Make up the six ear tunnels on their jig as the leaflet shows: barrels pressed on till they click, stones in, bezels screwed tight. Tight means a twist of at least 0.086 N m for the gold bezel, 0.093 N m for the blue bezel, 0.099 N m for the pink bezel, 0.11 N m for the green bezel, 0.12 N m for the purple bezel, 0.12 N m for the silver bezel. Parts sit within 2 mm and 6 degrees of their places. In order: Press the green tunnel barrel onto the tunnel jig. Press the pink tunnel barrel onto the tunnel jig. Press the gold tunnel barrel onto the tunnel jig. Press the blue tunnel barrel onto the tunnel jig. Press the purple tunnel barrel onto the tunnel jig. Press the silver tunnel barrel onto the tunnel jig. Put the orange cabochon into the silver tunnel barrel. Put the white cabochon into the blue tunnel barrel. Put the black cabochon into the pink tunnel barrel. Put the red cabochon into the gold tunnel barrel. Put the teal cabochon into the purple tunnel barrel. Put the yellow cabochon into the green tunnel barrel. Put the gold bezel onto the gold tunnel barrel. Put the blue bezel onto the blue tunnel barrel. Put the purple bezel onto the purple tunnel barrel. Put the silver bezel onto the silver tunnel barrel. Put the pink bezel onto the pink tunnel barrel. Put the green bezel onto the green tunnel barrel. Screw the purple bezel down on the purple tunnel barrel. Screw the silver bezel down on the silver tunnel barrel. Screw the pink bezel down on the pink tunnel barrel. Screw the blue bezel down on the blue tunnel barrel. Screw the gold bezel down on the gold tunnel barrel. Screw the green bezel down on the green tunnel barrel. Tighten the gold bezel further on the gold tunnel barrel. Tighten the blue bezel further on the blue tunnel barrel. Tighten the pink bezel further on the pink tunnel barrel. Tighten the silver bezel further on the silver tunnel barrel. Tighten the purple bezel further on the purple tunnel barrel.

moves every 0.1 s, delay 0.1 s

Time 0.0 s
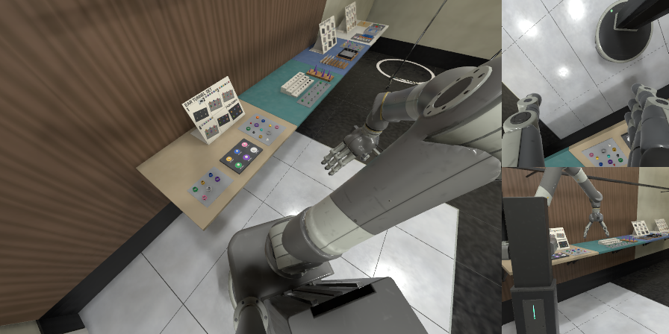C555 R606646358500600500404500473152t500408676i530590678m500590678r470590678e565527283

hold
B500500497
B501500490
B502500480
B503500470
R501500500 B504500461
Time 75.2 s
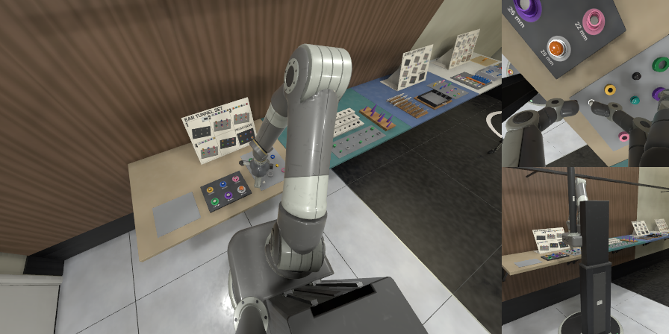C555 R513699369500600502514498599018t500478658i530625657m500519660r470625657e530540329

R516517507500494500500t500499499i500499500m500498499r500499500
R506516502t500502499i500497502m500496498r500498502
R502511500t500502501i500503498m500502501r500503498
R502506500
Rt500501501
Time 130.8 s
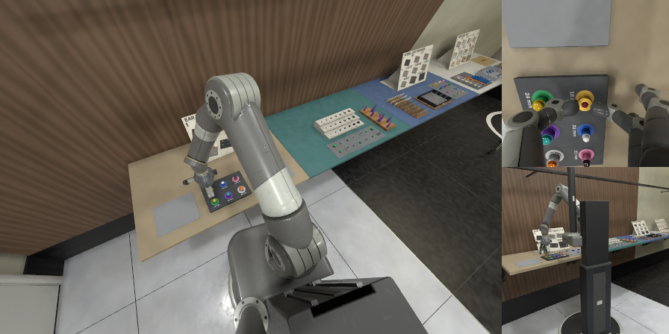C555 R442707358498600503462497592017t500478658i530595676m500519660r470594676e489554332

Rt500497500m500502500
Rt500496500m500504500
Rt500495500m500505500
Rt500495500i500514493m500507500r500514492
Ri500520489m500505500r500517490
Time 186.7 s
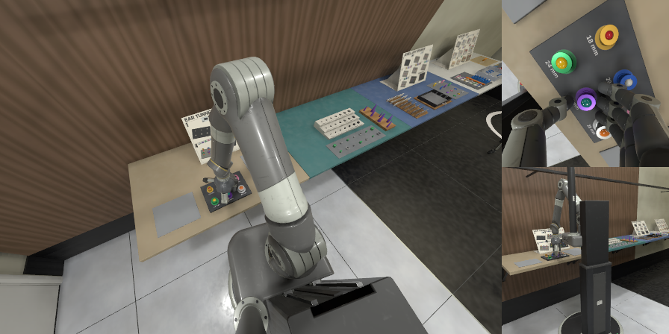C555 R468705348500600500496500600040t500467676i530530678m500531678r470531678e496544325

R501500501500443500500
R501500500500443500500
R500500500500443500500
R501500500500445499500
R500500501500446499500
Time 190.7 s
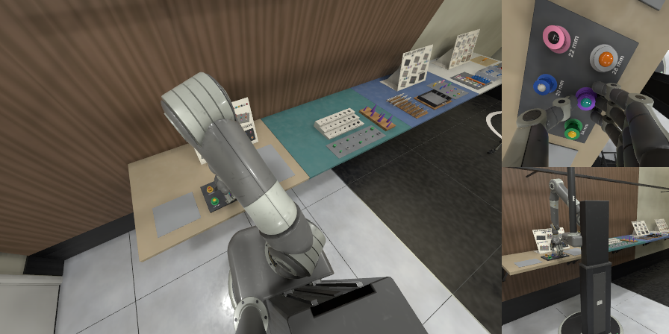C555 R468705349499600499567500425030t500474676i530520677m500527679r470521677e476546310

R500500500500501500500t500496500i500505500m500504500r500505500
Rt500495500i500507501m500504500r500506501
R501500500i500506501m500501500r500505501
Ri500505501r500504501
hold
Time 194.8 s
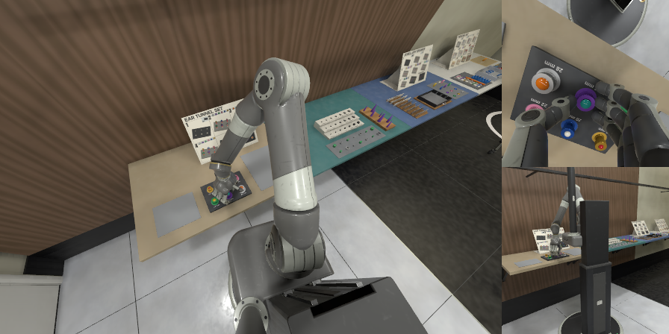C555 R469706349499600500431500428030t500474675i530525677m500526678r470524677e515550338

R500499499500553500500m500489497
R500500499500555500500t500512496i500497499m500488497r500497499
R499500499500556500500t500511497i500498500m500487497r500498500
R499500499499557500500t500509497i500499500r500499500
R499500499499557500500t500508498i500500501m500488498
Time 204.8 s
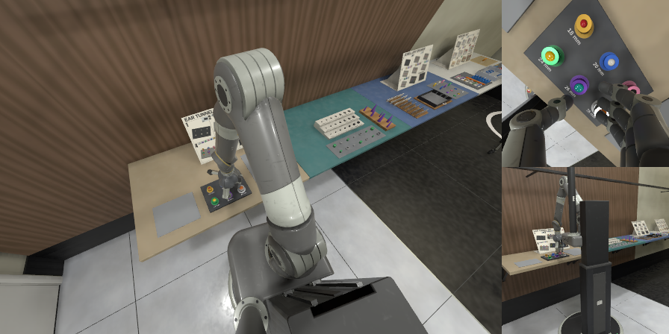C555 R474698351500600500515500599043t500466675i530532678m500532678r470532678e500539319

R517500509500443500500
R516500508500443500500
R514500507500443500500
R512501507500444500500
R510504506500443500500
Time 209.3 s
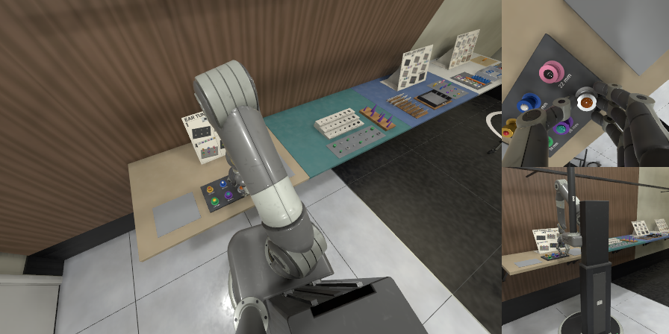C555 R486705358500600500585500448031t500474676i530522677m500528678r470523677e487545320

R500500500500533500500t500499500i500501500m500501500r500501500
R501500500500507500500t500498500i500502500m500502500r500502500
R501500499501480500500t500497500i500504500m500504500r500504500
R501499499500460500500t500496500i500505500m500505500r500505500
R500499499500448500500t500494500i500506501m500503500r500506501
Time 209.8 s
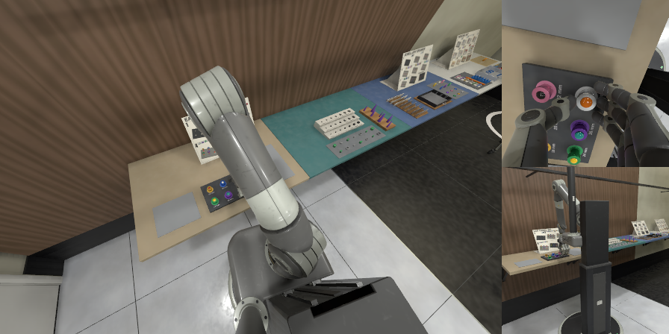C555 R486705358500600500562500422035t500472676i530524677m500530678r470524677e483546318

R500500500500443500500t500494500i500506501m500500499
R500500500500443500500t500497500m500499500r500503501
R500500500500443500500m500499500r500502500
R500499499500443500500
R500499500500443500500i500501500r500501500
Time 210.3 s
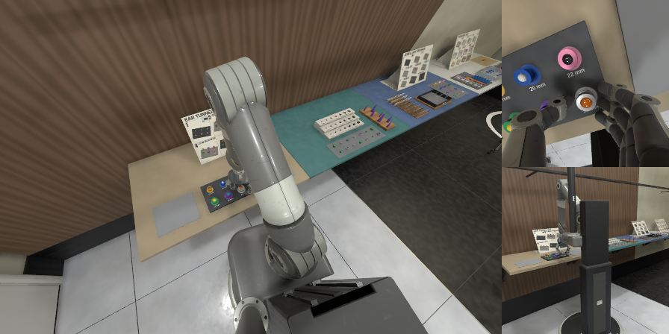C555 R486705358500600500598500517043t500466676i530531678m500532678r470530678e493544323

R500500500500444500500
R501500500500444500500
R501500500500443500500
R501500500499443500500
R500500499499443500500e521501511
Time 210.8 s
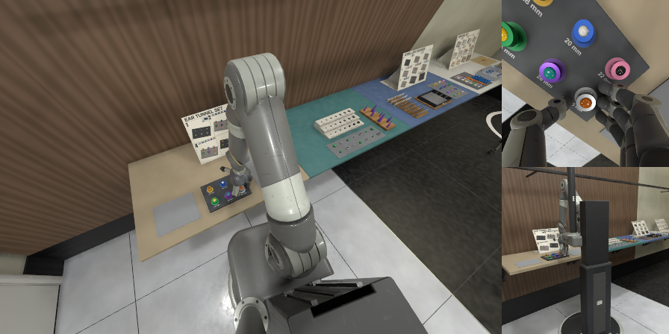C555 R486705358500600501528499596043t500466676i530531678m500532678r470531678e502543327

R500500500500444500500
R501500500500444500500
R501500500500444500500
R501500501500443500500
R500500501500443500500
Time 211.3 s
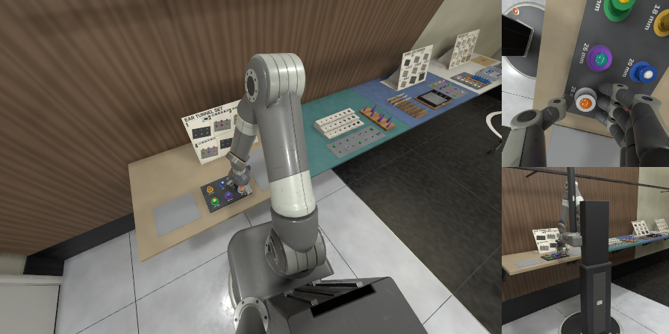C555 R486705358500600500426500567043t500466676i530531678m500532678r470531678e512544332

R500500500500444500500
R500500500500444500500
R500500500500443500500
R500500501500444500500
R500500500500446500500t500503500i500498500m500497500r500498500
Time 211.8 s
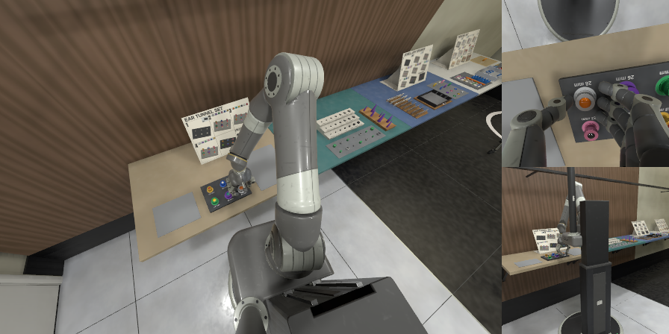C555 R486705358500600500407500463043t500466676i530531678m500532678r470531678e523546336

R500500500500454500500t500505500i500495500m500495500r500495500
R500500500500466500500t500505500m500495500
R500501501500490500500t500505500i500495500m500495500r500495500
R501501501500517500500t500502500i500499500m500499500r500499500
R500500500500537500500t500508498i500497499m500496499r500497499
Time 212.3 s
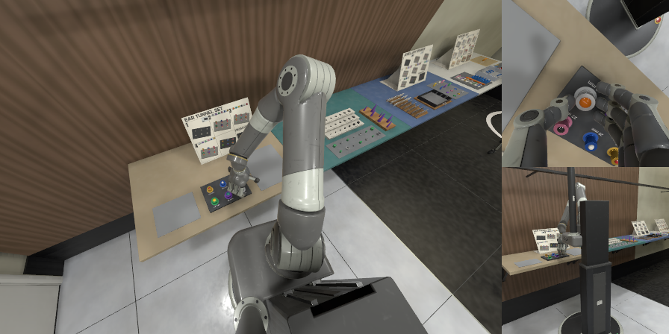C555 R486705358500600500453500412034t500471676i530527678m500528678r470527678e529549339

R500500499500548500500t500513495i500494498m500492497r500494498e488496495
R501500499500552500500t500515495m500491497
R500500499500554500500i500494499m500491498r500494499
R499500498500555500500t500510497i500497500r500497500
R498500498500556500500t500508498i500499500r500499500
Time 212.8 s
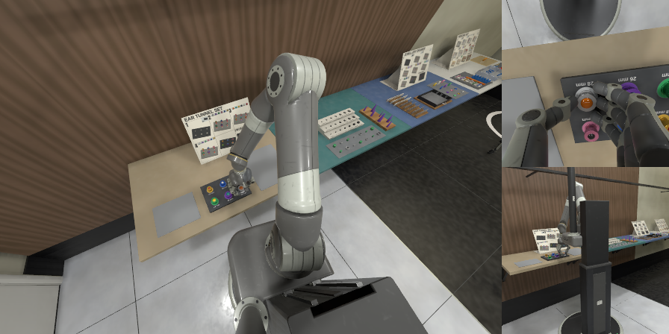C555 R487705358500600500402500481030t500475675i530520676m500528678r470520676e522546336

R498500499500557500500t500507498i500501500m500491498r500501500
R498500499500557500500t500506499i500502501m500493499r500502501
R498500499500557500500t500505499i500502501r500502501
R498500499500557500500t500504499i500502501r500502501
R499500500500557500500t500503499i500502500m500494498r500502500
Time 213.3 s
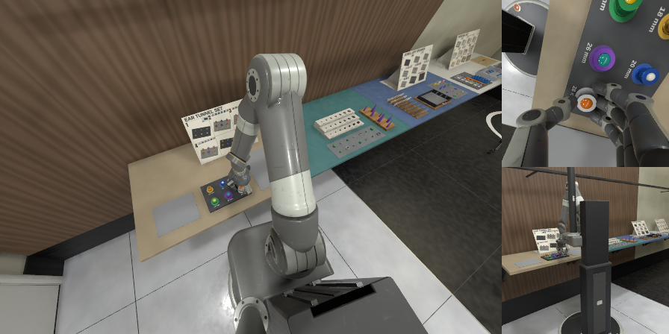C555 R486705357500600500439500580030t500474675i530521677m500528678r470520677e511544331

R499500500500557500500t500502499i500502500r500502500
R499500500500557500500m500495499
R500500500500557500500m500494498
R500500500500557500500t500504499m500493499
R499500500500557500500t500505499i500499500m500492498r500499500
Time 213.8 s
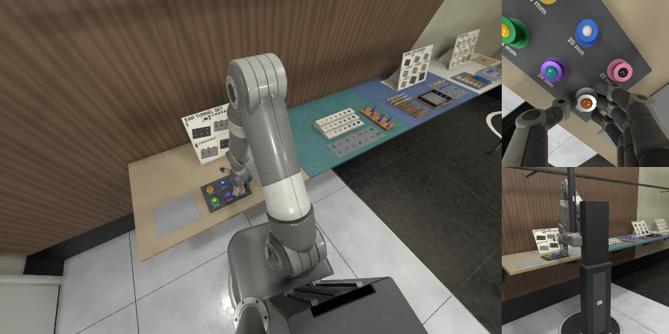C555 R486705358500600500545500589031t500474675i530523677m500528678r470523677e501543327

R499500500500556500500t500506499
R500500500500556500500
R500500500500557500500i500499500r500499500
R500500500500557500500t500504499m500493499
R500500500500556500500e484503491
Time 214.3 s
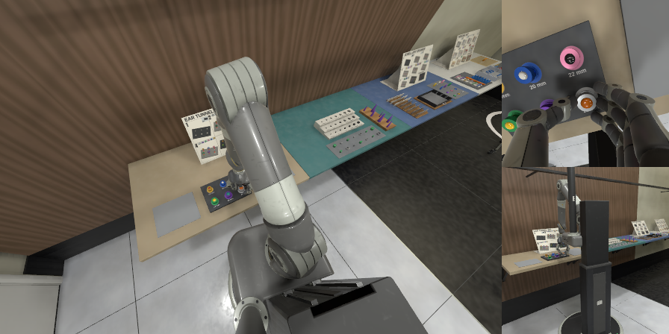C555 R486705358500600500600500499031t500474676i530522677m500528678r470522677e491544322

R500501500500557500500t500503499i500501500m500494499r500501500
R501501500500551500500t500501499m500497499
R500500500500540499500t500501500i500501500m500500499r500501500
R500500500500526499500t500499500i500501500m500502500r500501500
R500500500501510500500t500498500i500503500m500503500r500503500
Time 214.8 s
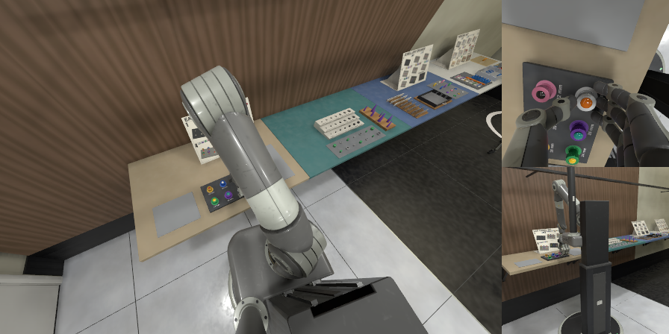C555 R486705358500600500553500415032t500473676i530522677m500528678r470522677e482546317

Rt500496500i500504500m500504500r500504500
R501500500500500500500t500493500i500507500m500505500r500507500
Ri500506501m500502500r500506501
Rt500496500i500505501m500499500r500505501
R501500500500492500500
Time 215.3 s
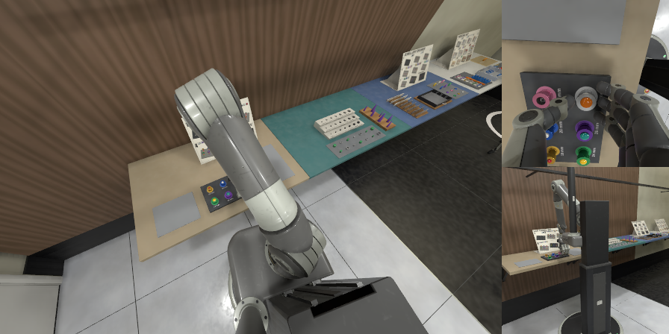C555 R486705358500600500545500411043t500468676i530529677m500534679r470528677e481547316

R501499499500479500500r500502500
R501499499500465500500
R500500499500452500500
R500500500500445500500
R500500500500443500500e522496512
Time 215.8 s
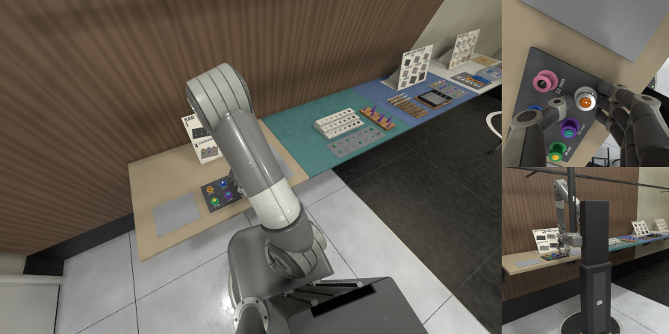C555 R486705358500600500583500445043t500466676i530531678m500532678r470531678e486545319

R500500500500443500500
R500499500500444500500
R500499499500444500500
R500500499500443500500
R501500500499443500500
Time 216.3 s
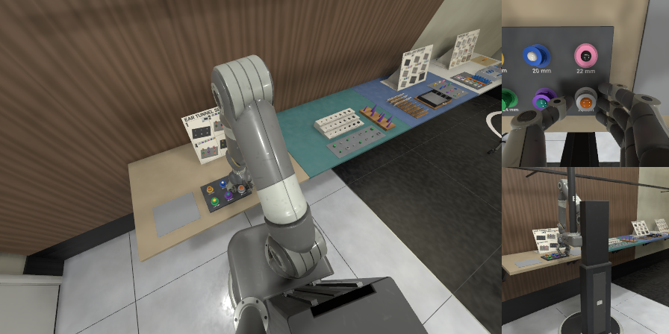C555 R486705358500600501586500550043t500466676i530531678m500532678r470531678e496543324

R501500500499444500500
R500500500500444500500
R500500500500443500500
R501500500500443500500
R501500500500444500500
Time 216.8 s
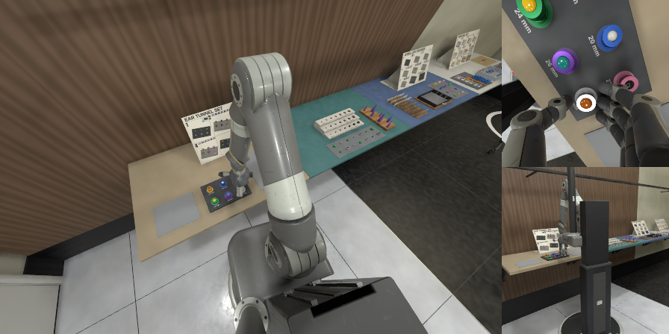C555 R486705358500600500492500600043t500466676i530531678m500532678r470531678e505543329

R501500500500444500500e522503510
R500500500500443500500
R501500501500444500500
R501500500500444500500
R500500500500443500500
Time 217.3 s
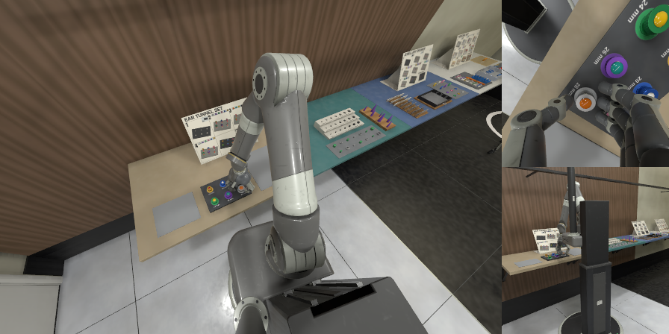C555 R486705358500600501407500537043t500466676i530531678m500532678r470532678e516545333

R500500501500443499500
R500500501500444499500
R499500500500445500500
R500500500500450500500t500505500i500495500m500494500r500496500
R500500500500460500500
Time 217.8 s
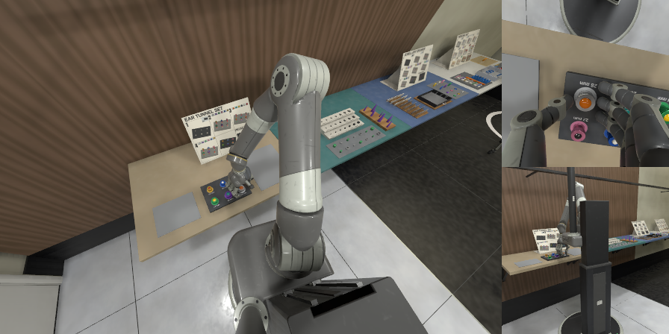C555 R486705358500600500425500434043t500466676i530531678m500532678r470532678e527548338

R500500500500479500500t500505500i500495500m500494500r500496500
R500500501500507500500t500505500i500496500m500496500r500496500
R501500501500530500500t500502499i500499500m500498499r500499500
R501500500500544500500t500506498i500498499m500495498r500498499
R501501499500550500500t500511496i500496498m500491497r500496498
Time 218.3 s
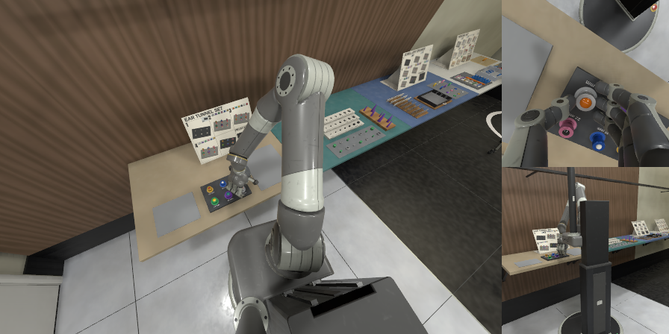C555 R486705358500600500436500423033t500472676i530525678m500528679r470526678e528548338

R500501499500553500500i500495498
R500500499500555500500t500511497i500495499m500490498r500496500
R500500499500556500500m500489497r500497500
R500500499500556500500
R499500499500557500500m500488497
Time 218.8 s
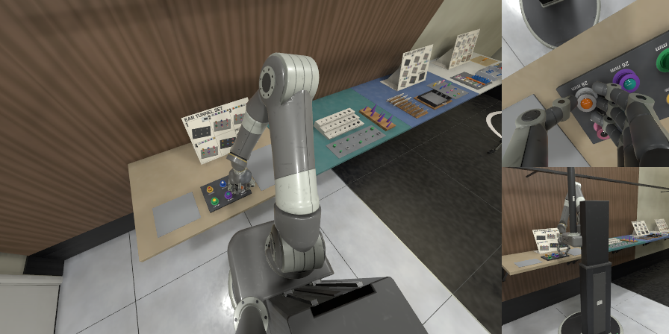C555 R487705358500600500401500516030t500474675i530520676m500528679r470522677e518545334

R498500499500557500500t500507498m500490498
R499500499500557500500t500506499i500501501m500491498r500501501
R499500500500557500500t500505499
R499500500500557500500t500504499i500502501r500502501
R499500500500557500500m500492498
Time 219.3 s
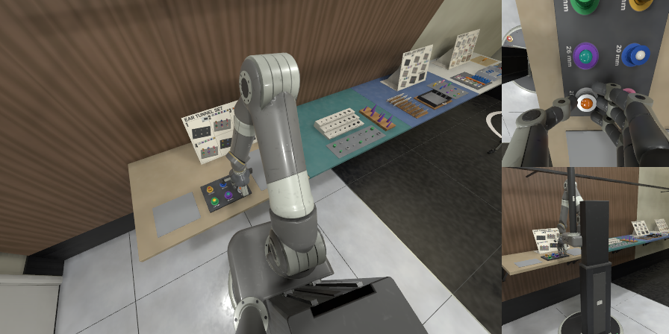C555 R486705357500600500471500596031t500474675i530520677m500528679r470522677e507544330

R499500500500556500500t500503499i500502500r500502500
R500500500500556500500t500502499m500493498e488500495
R500500500500557500500
R500501500500557500500
R499501500500557500500t500505499m500492498r500499500
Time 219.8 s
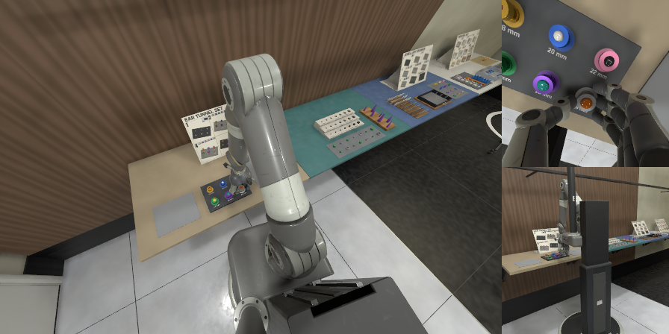C555 R486705358500600500573500568032t500473675i530522677m500528679r470524677e499544326

R500500500500556500500t500506499i500499500m500491498
R500500500500556500500t500507498i500498500m500490498r500498500
R500500500500557500500
R500500500500557500500m500492498
R500500500500554500500t500504499m500494499
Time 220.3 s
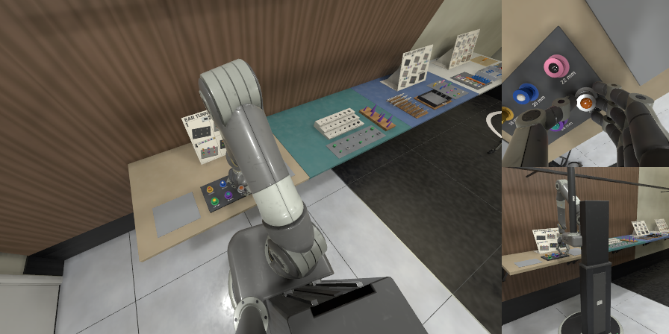C555 R486705358500600500593500464031t500474676i530521677m500527679r470522677e489545321

R500500500500544500500t500501500i500501500m500498500
R500500500500529499500t500499500i500502500m500501500r500502500
R500500499500502499500t500497500i500503500m500502500r500503500
R500500499500475500500t500496500i500504500m500503500r500505500
R501500500500457500500t500495500i500506500m500504500r500506500e522494511
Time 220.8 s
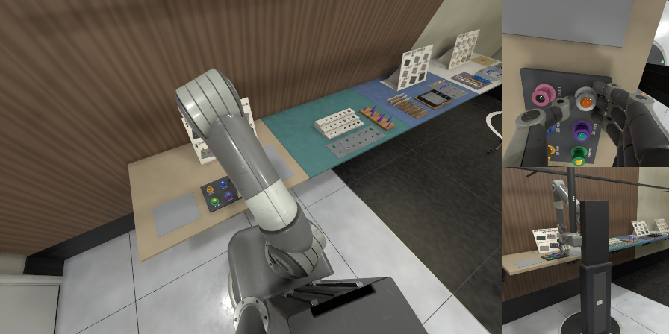C555 R486705358500600500554500416034t500472676i530522677m500529679r470523677e481547317

R501499500500447500500i500508500m500502499r500506500
R500499500500443501500t500497500i500507501r500505501
R500500499500443501500
R500500500500444500500
R500499500500443500500
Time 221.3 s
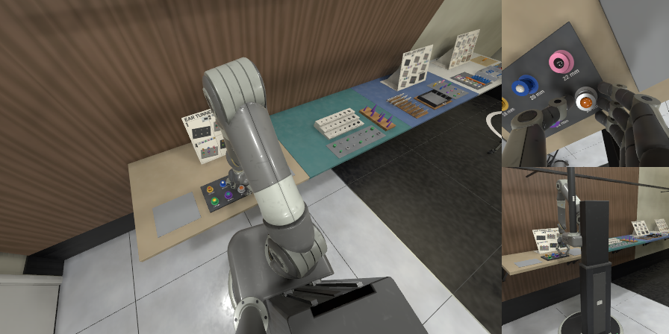C555 R486705358500600500600500499041t500467676i530531678m500532678r470531678e493544323

R500500499500444500500
R501500500500444500500
R501500500500444500500
R501500500500444500500
R500500500499444500500
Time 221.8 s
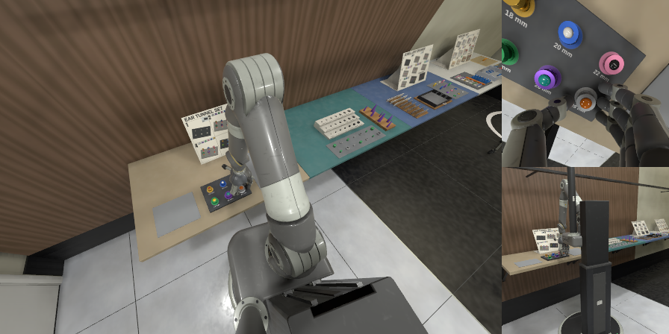C555 R486705358500600501545499589042t500467676i530531678m500532678r470531678e501543327

R500500500499444500500
R501500500500444500500
R501500500500443500500
R501500500500443500500
R500500500500444500500
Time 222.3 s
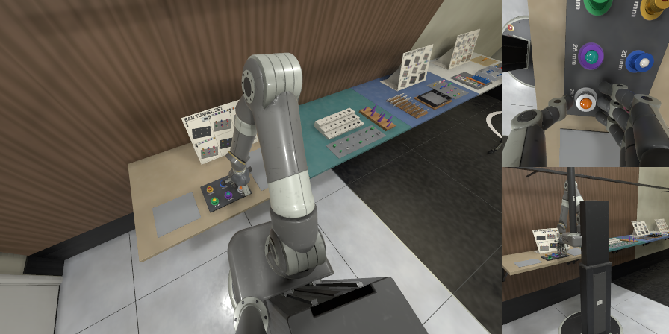C555 R486705358500600500440500580042t500467676i530531678m500532678r470531678e511544331

R500500500500444500500
R500500500500444500500
R500500501500444500500
R501500501500444500500
R500500501500445500500e522508510
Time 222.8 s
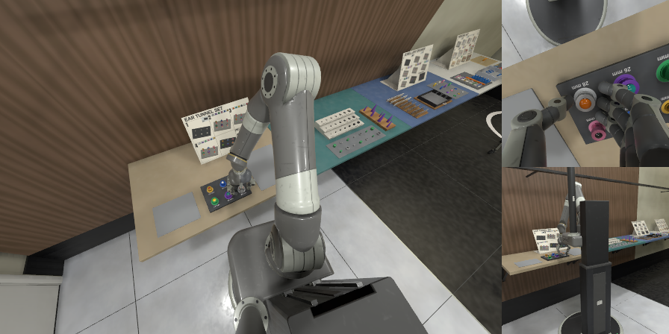C555 R486705358500600500402500482042t500467676i530531678m500532678r470531678e521546335

R500500500500446500500
R500500500500448500500
R499500499500449500500
R499500500500456500500
R500500501500465500500
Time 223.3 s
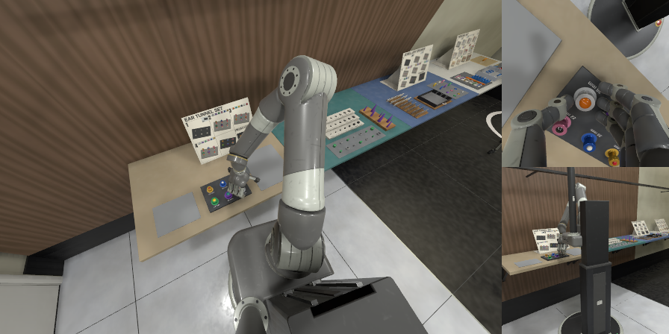C555 R486705358500600500466500406042t500467676i530531678m500532678r470531678e532550340

R500500500500479500500
R500500500500493500500
hold
hold
Rt500505500i500495500m500495500r500495500
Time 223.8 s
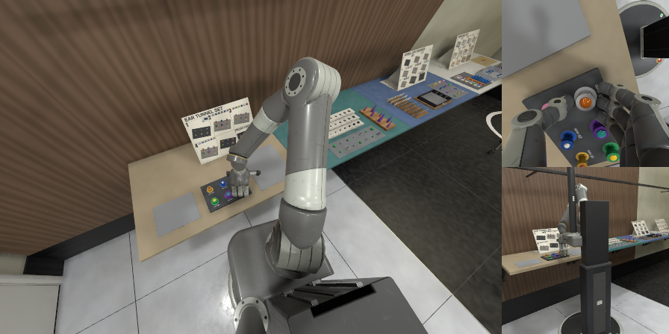C555 R486705358500600500500500400042t500467676i530531678m500532678r470531678e534551341

R500500500500502500500
R500500500500504500500t500505500i500495500m500495500r500495500
R500500500500507500500t500501500i500499500m500499500r500499500
R501500500500516500500t500505498i500498499m500497499r500498499
R501500500500528500500t500511496i500495498m500494498r500495498
